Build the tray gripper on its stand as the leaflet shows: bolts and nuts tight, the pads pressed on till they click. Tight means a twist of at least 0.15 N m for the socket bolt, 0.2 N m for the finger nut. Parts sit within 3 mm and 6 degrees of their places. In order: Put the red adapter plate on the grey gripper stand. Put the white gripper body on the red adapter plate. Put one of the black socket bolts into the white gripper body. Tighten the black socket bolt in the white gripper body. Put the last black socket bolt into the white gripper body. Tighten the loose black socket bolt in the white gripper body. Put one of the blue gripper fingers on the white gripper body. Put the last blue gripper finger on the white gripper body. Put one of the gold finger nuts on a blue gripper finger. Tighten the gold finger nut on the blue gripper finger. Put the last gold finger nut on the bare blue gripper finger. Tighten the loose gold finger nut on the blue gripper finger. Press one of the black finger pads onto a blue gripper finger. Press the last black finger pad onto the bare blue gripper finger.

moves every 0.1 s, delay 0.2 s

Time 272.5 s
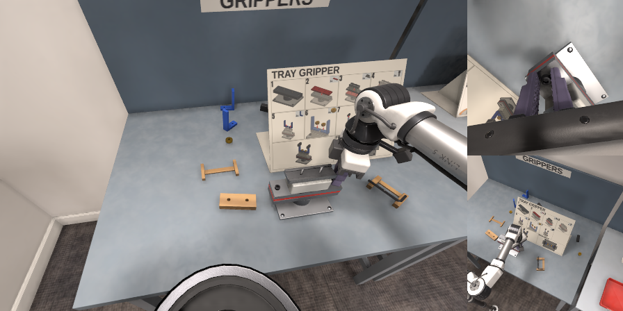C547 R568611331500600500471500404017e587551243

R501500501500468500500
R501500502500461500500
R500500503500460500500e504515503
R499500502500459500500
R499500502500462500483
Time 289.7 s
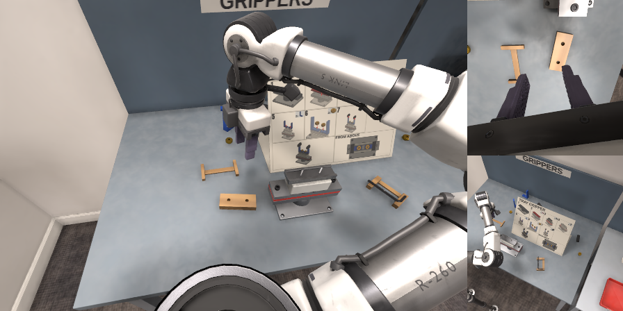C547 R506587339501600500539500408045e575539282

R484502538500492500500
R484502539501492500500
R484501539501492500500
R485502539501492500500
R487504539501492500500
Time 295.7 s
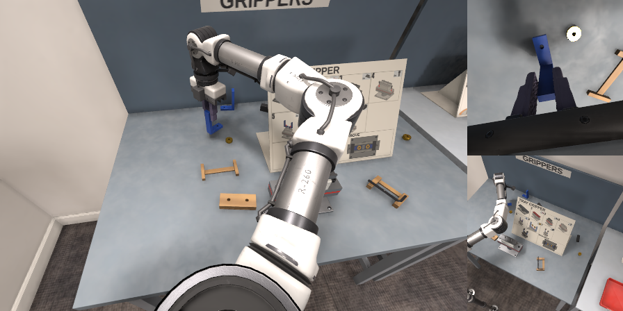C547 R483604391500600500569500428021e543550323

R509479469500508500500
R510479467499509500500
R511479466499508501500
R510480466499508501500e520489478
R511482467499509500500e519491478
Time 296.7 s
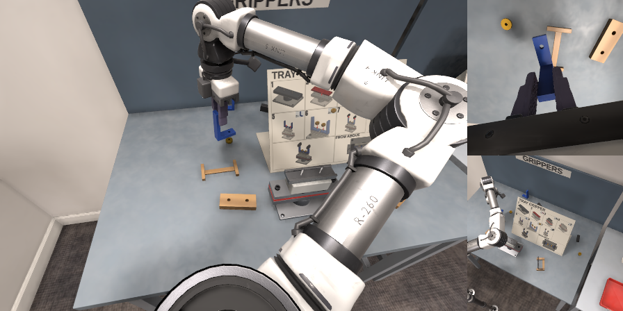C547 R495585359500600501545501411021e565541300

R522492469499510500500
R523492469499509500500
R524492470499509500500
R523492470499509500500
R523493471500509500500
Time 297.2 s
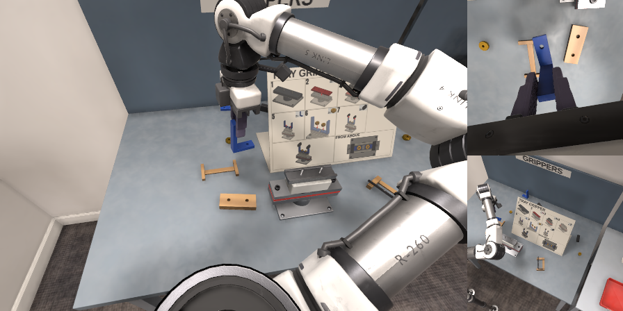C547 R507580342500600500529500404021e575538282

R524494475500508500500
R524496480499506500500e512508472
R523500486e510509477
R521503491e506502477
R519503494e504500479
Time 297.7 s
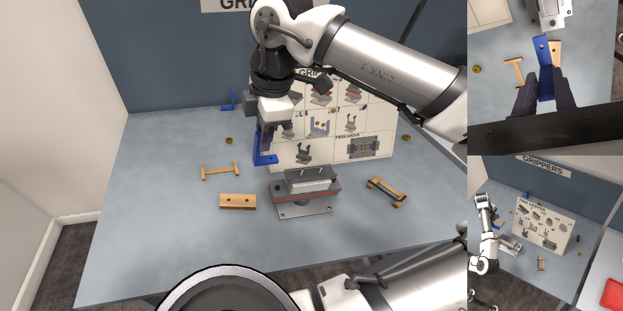C547 R519577329499600500515500401021e582541265

R516503495e504504485
R512503497
R508501499
R503500499
hold
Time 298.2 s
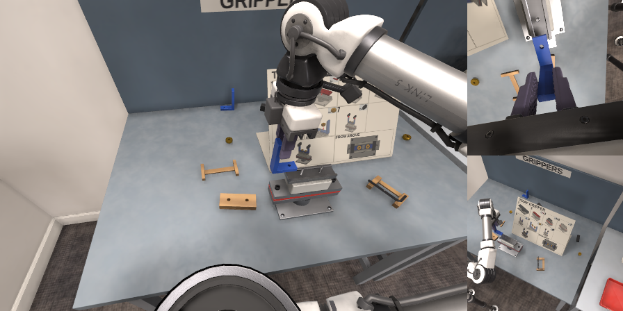C547 R528579326500600500516500401021e583542258

R500500500
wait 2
R501500500
R503501501500501500500
R507501501
R510501501
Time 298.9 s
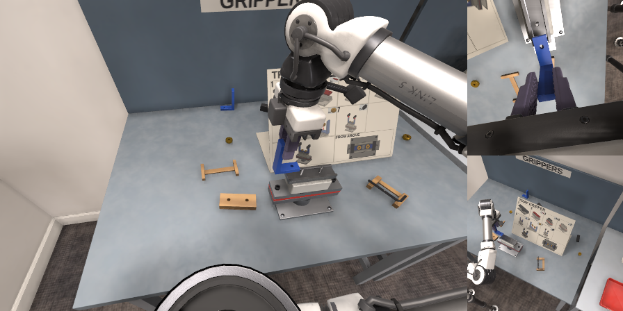C547 R529579326500600500515500401021e583542257

R512501502
R513502503
R511502502
R508502501
R504501501
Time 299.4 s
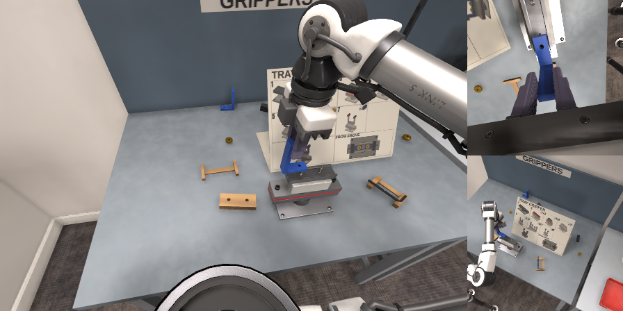C547 R535580327500600500515500401021e584544255

R502501501
hold
hold
hold
hold
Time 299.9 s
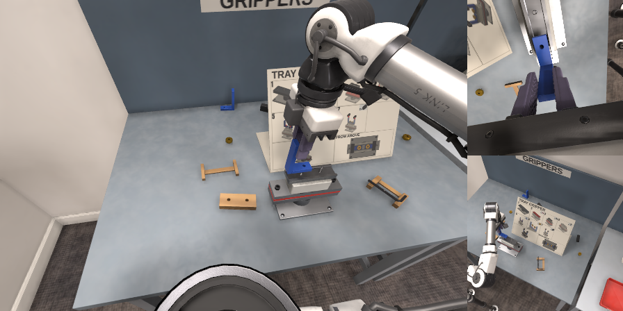C547 R536580327500600500515500401021e585545255

R500501500
R500503500
R500503500
R500503499
R499503499
R499503500
R499504500
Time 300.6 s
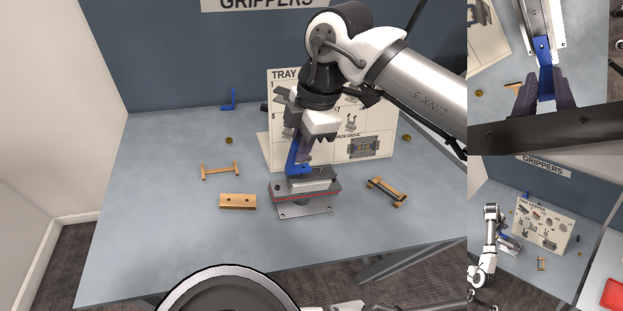C547 R536582327500600500515500401021e585545254

R499504500
R500504500
R500505500
R500505500
R500505500
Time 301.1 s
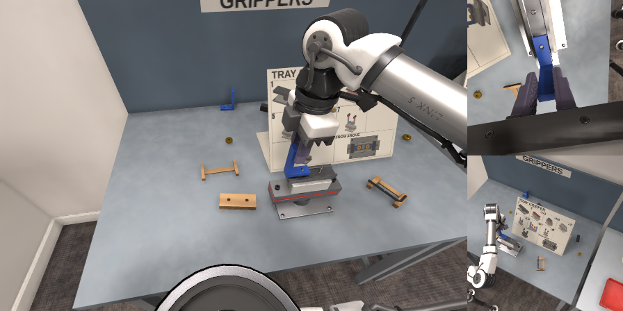C547 R536584327500600500515500401021e585546254

R500504500
R500504500
R500505500
R500505500
R500500500
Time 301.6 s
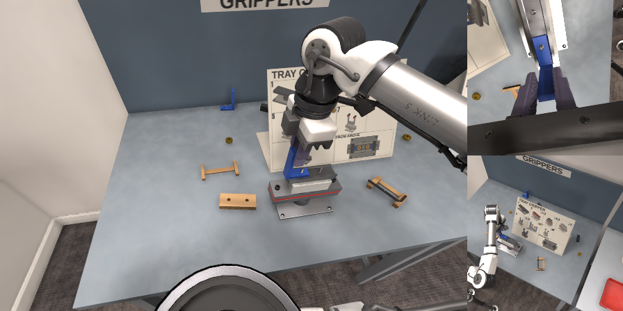C547 R536586327500600500515500401021e586547254

hold
hold
hold
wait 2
R500500500500501500517
hold
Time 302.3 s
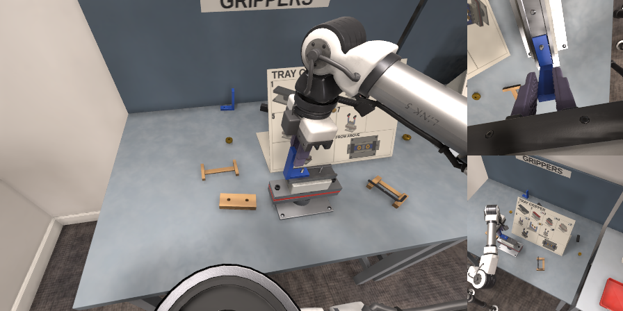C547 R536585327500600500515500401021e585547254

hold
hold
hold
hold
hold
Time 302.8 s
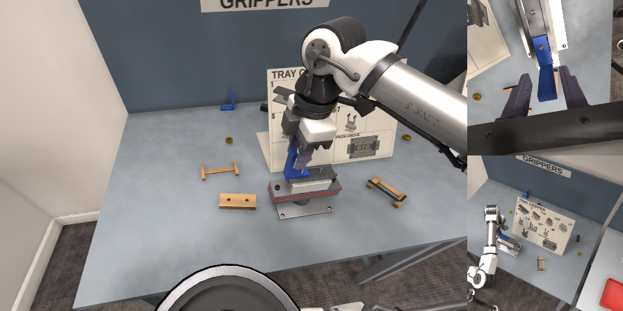C547 R536585327500600500514500401038e585547254

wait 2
R500495500e500496500
R500488500e500488500
R500480500e500481500
R500475500e500477500
R500474500e500476500
R500476500e500477499
R500479500e500479499
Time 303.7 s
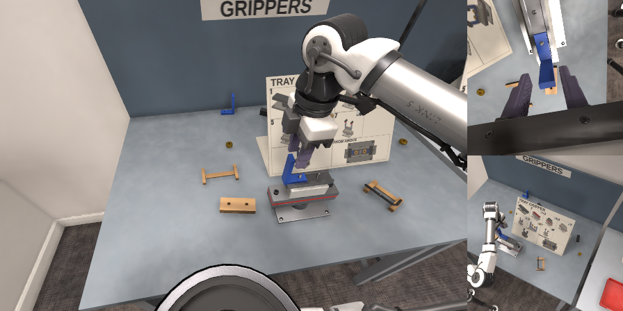C547 R536584327500600500514500401038e585546254

R500480500e500480500
R500480500e500480500
R500481500e500481500
R500483500e501482499
R500489500e502486499
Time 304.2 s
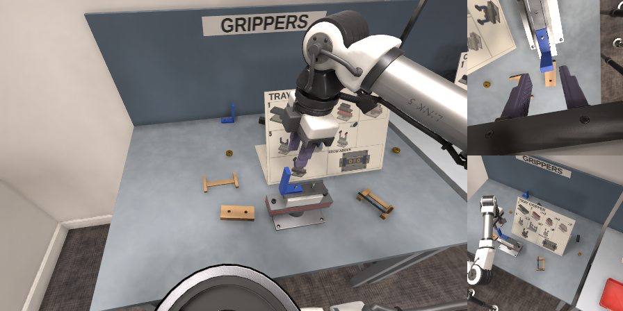C547 R536584327500600500514500401038e585546254

Re501492499
hold
hold
hold
hold
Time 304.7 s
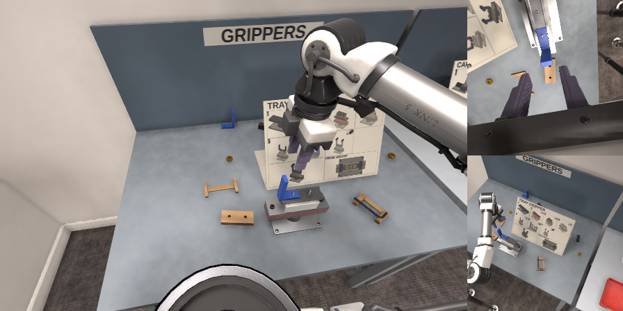C547 R536586327500600500514500401038e585547254

R496500503501498500500
R492501506501495499500
R485501512501491497500
R478502517502488496500
R472503521502485496500
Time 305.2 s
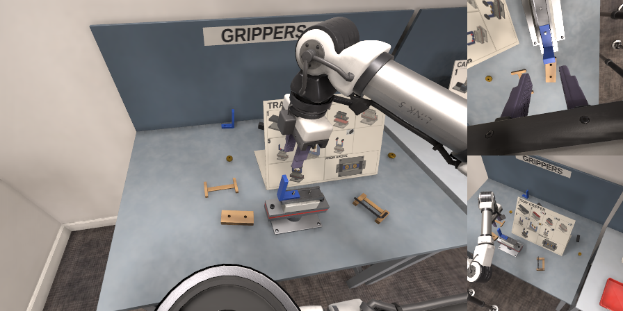C547 R531586331503600502523501403038e585546258

R469505523502483495500
R468506524503483495500
R468506525503483495500
R469506525503483495500
R470506525503483495500e483500537
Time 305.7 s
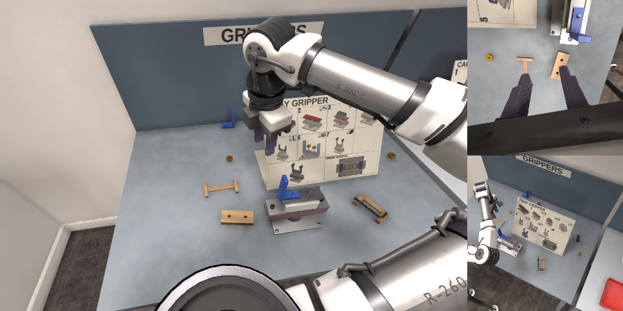C547 R515589343510599508552501414038e578542278

R472506526504483495500
R474507528504483496500
R479508531505484496500
R484510535506485496500
R487512537506485497500
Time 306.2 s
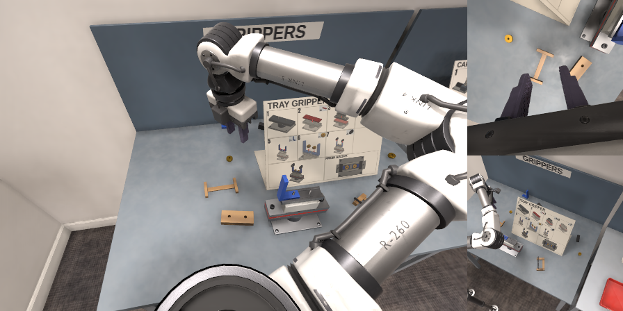C547 R502593359515597519575501434038e569542296

R489512538506485497500
R489512539507485497500
R489512540507485497500
R489511540507485497500
R490510540507485497500
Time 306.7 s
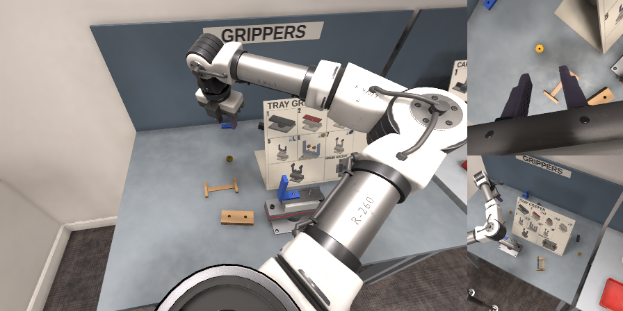C547 R496599377514594532589502455038e562547307

R491509540507485497500
R492510540507486498500
R494511539506487499500
R498513539505488499500
R503513539504490499500
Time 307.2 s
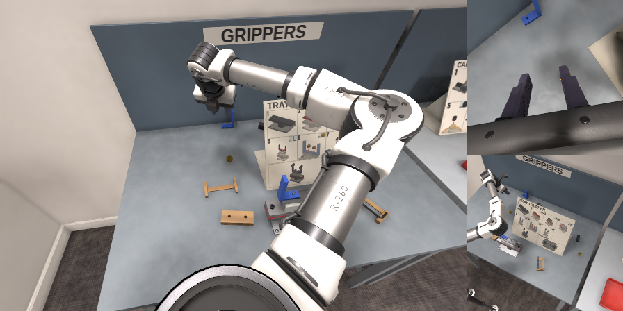C547 R491605400508589546598501482038e556553315

R505514538503491500500
R506515537503491500500
R507515537503491500500
R507515537503492500500
R506514537502492501500
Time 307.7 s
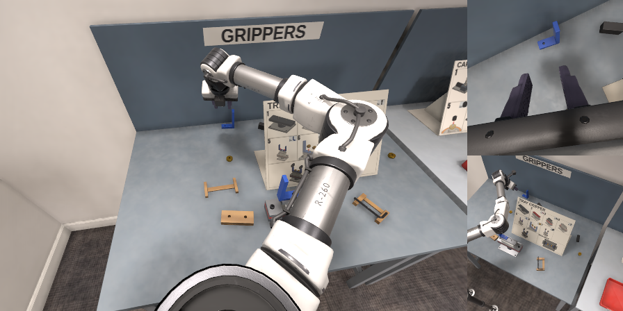C547 R493613420500586550600500500038e551561320

R506513535502493501500
R507511531502494500500
R506508522502495500500
R504505514
R504502507501499500500
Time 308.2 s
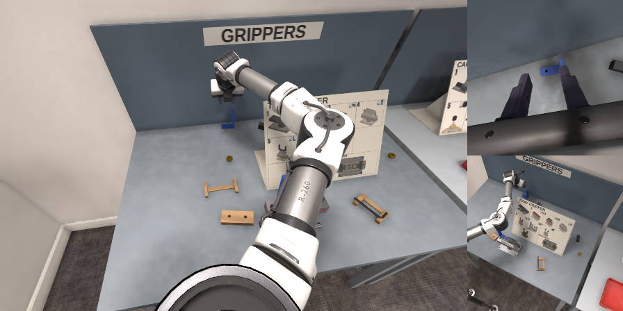C547 R496619436494585552599500511038e544569326

hold
hold
hold
hold
R499500500e499489499
Re496475499
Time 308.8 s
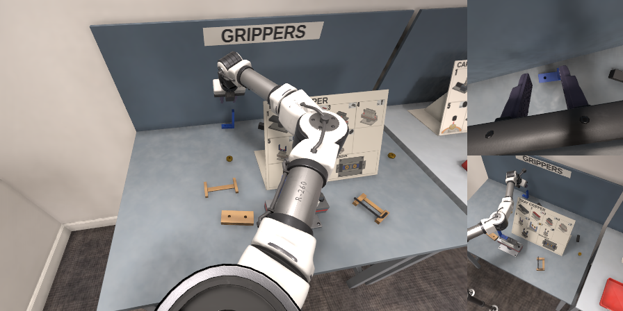C547 R496619437494585553599500512038e543569326

Re493466498
Re491467498
Re489469498
Re487471498
Re485473498
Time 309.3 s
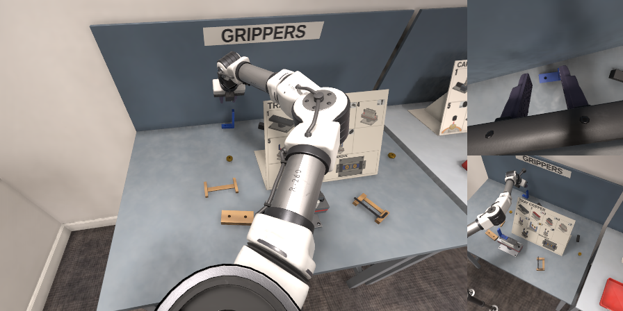C547 R496619437494585553599500512038e539554326

Re483475498
Re482477499
Re482480499
R501500500
hold
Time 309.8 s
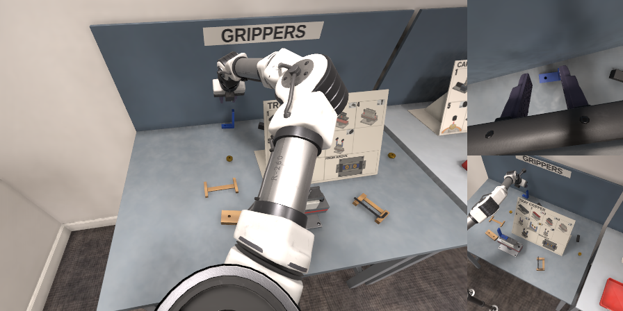C547 R496619437494585553599500512038e531541325

hold
hold
R501502501500500500496
R504505502500501500500
R507509504500503500500e504510502
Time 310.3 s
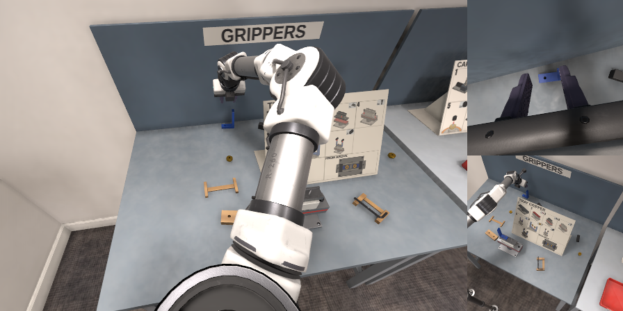C547 R497619437494585553599500512038e530541326

R509513505500504500500e507516503
R510516506500504501500e507520506
R509518505500503500500e507520504
R505518503e506519504
R501518501e506518503
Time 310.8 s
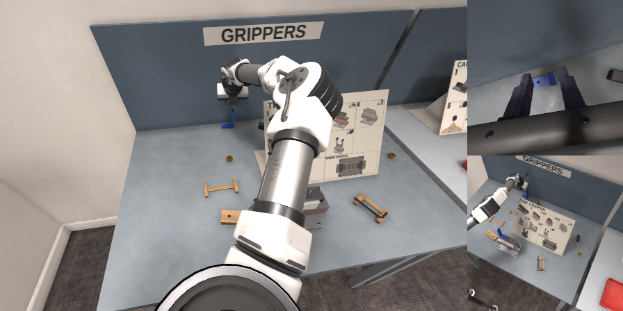C547 R501626439497585553600500506034e533549327

R500518500e506518503
R500519500
R500517500
R500514500
R500511500
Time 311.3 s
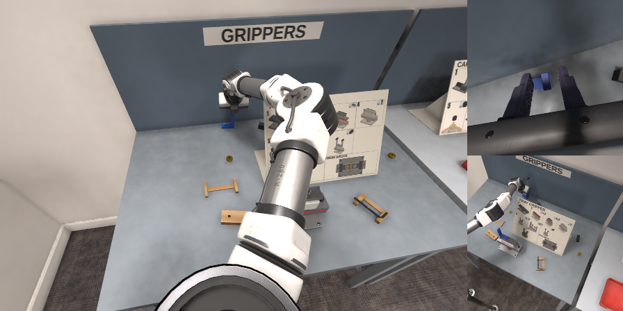C547 R501636440497585553600500506034e535557329

R500507500
R500503500
hold
hold
R501500500
hold
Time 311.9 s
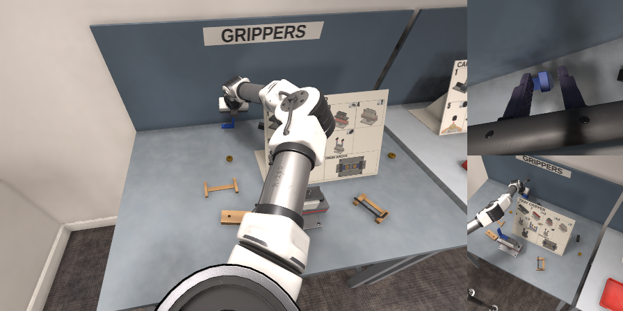C547 R501639440497585553600500506034e535559329

R501500500
hold
hold
hold
R500500500500500500466
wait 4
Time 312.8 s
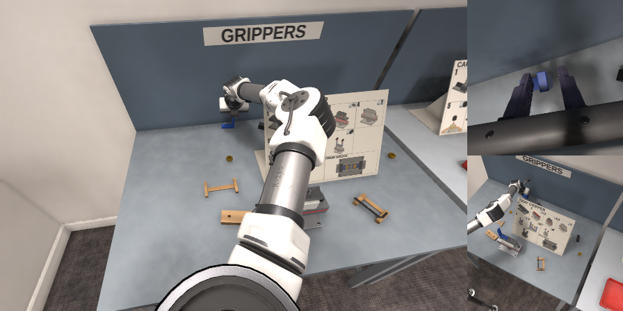C547 R502639440497585553600500506024e535559329

hold
hold
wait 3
R500497500
R501494500
R501489499
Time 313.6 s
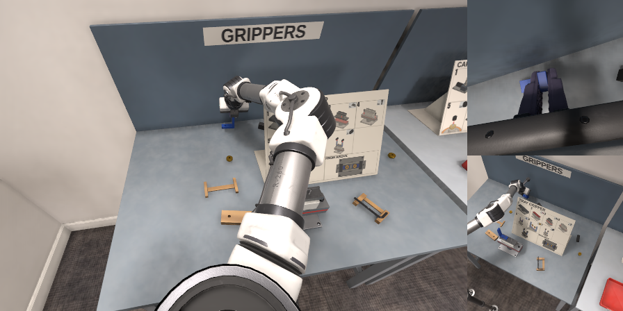C547 R502639440497585553600500506009e535559329

R501485497
R499481493
R497480488
R495479480e514482488
R493479474e521487485
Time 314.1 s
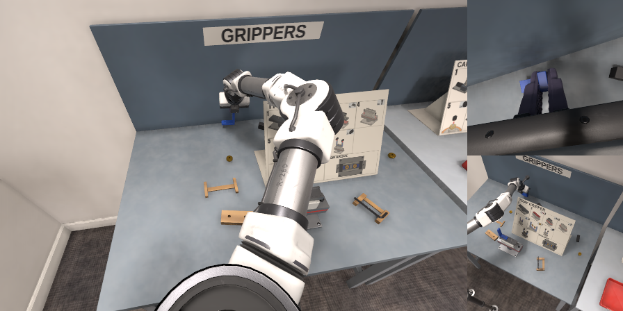C547 R501631437497585553600500506009e537552327

R491478469e523489484
R489478467499501501500e523491483
R489478466e523495483
R490478466e523499484
R492478467e523503484
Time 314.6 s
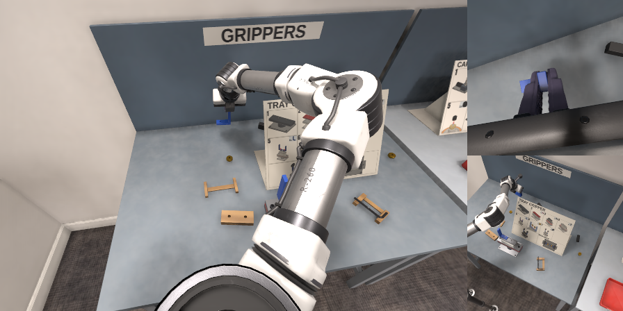C547 R497619421497585553600500505009e549546318

R494478467e522505485
R497479466500499500500e521503483
R500478465e522503481
R503478464499498500500e520498479
R505477464499498500500e519493476
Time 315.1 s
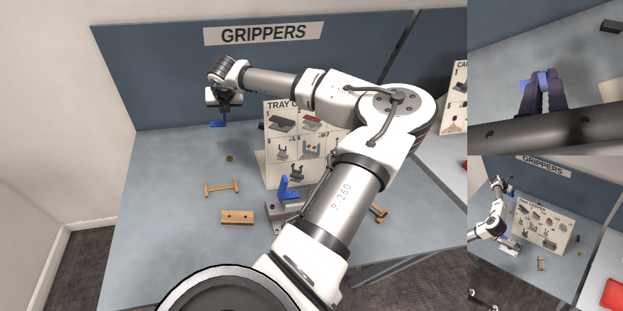C547 R494607403497584553600500506009e560547308

R507478465499498500500e520500477
R507479466500498500500e520505478
R508480466500498500500
R508480464499498500500
R507479463499498500500
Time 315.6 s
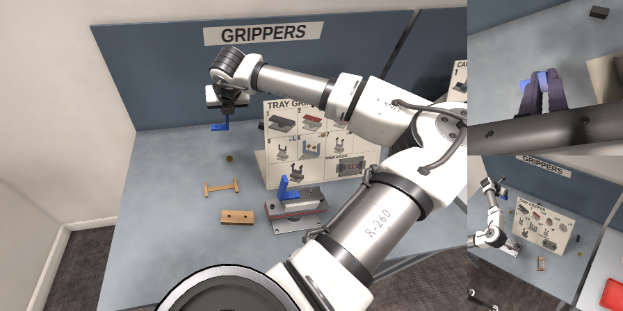C547 R498594382495584553600500510009e571546296

R506479464499498500500
R507479465499498500500e515507477
R508479465499498501500e516515479
R511482466500498501500
R514485468500498500500
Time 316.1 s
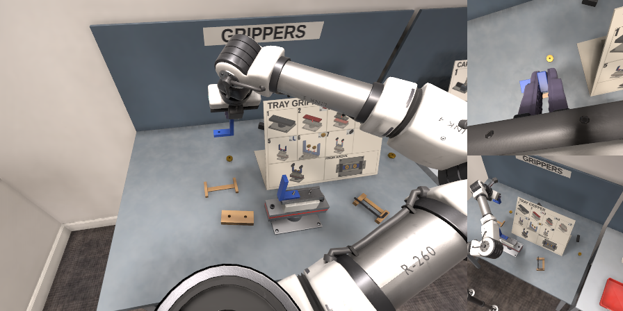C547 R501584365493585553599500513009e578546282

R521489472
R528494476
R534499479
R536501480
R537501481
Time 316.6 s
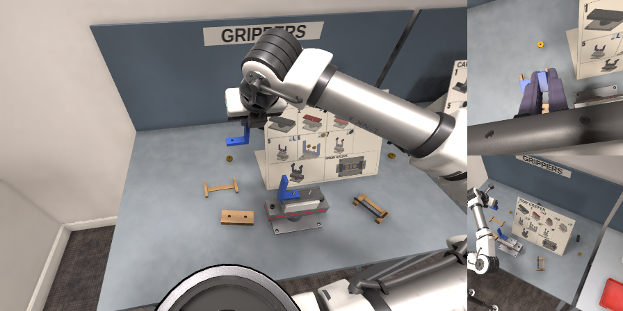C547 R515579349492584553599500515009e586551263

R537500481
R538500482
R539500482
R539501482
R538501481
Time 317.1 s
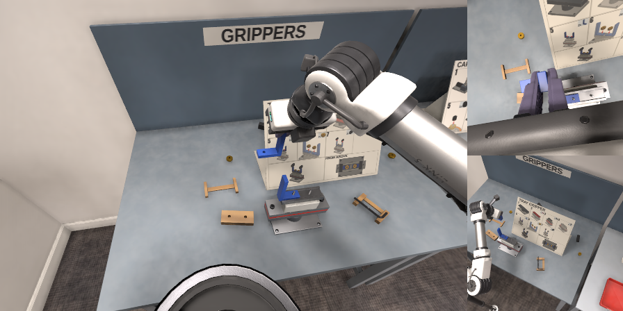C547 R536579339492584553599500515009e589563242

R538501482
R538501482
R537501482
R535501482
R529505485
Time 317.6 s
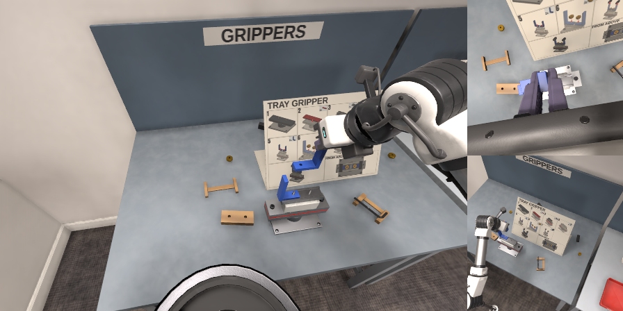C547 R554580330492585553599501515009e588573225

R523511489e496523490
R514518494e497527497
R506524498e497529501
R501527500e497529502
R500527501e496531504
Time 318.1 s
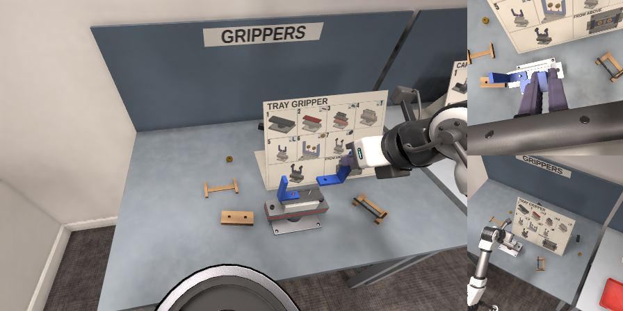C547 R564589325492585553599501515009e585587220

R500526501e495527502
R500523501e494520499
R500517500e495516499
R500511499e496516502
hold
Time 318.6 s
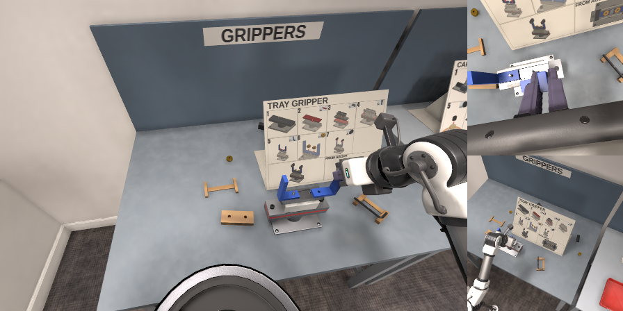C547 R564600326492585553599500514009e583600220

R500501500
R500500500
hold
hold
R500501502
R499501504
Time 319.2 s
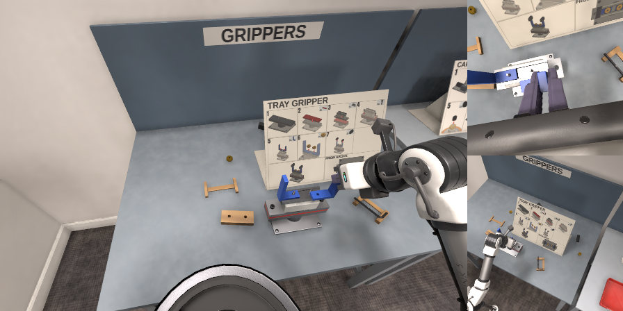C547 R564601325492585553599500514009e582602220

R499502507
R499503510
R498503512
R498503513
R499504510500500499500
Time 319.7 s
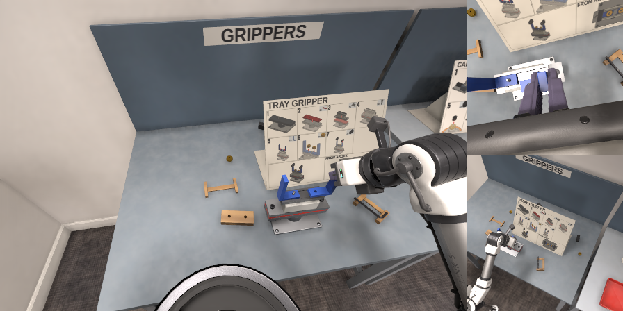C547 R563602330492585553599500515009e583601224

R499504507
R499502503500500500500
R499501501
hold
hold
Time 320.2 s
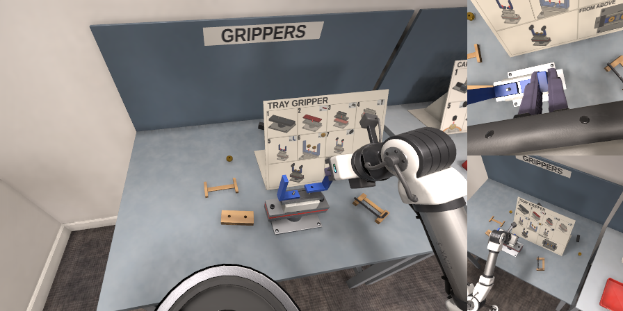C547 R563604333492585552599500515009e584601227

hold
R500501500
R500502500
R500503500
R500504500
R500500500500500500500
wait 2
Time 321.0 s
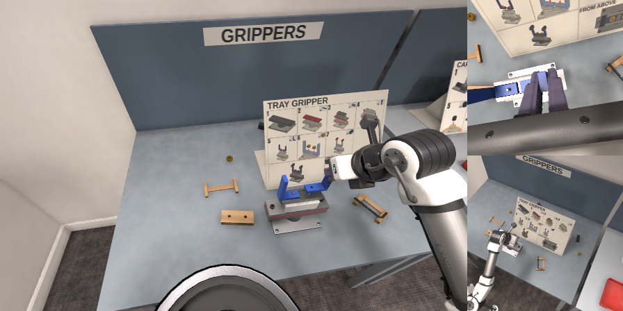C547 R563604333492584553599501514009e584602227

hold
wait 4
R501500500499500500500
hold
R501502500
hold
